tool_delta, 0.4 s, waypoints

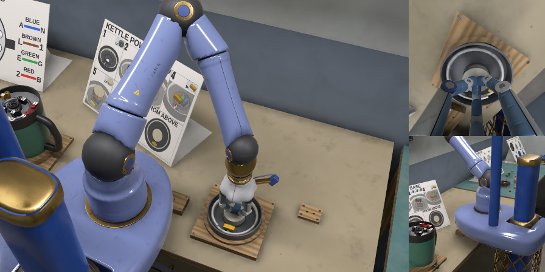R 95 1055 689, 1 100 1, -37 1 -93, 0, tips 0 -7 146, 6 3 146, -6 3 146. Base. Camera 1117, 1 74 67, 100 -1 0

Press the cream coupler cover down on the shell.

R499500497500500500501t500512494i486492491m515492491 B500500500
